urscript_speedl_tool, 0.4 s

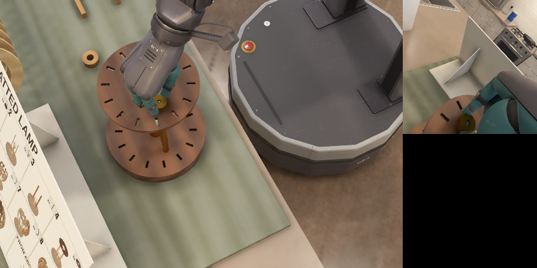R -75 994 500, 4 100 -1, -69 3 -72, 3, tips 10 31 122, 19 65 123, 6 35 81, -8 30 74, -17 32 65. Base. Camera 2163, -1 91 41, 100 1 0

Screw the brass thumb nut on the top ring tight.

speedl(in_tool([0.000, 0.000, 0.000, 0.00, 0.00, 0.00]), a=5)
rq_move(231)
set_thumb([-0.004, -0.045, 0.009])
set_index([-0.008, 0.044, 0.007])
set_middle([0.000, 0.000, 0.000])
set_ring([0.000, 0.000, 0.000])
set_little([0.000, 0.000, 0.000])
set_base([0.000, 0.000, 0.000])
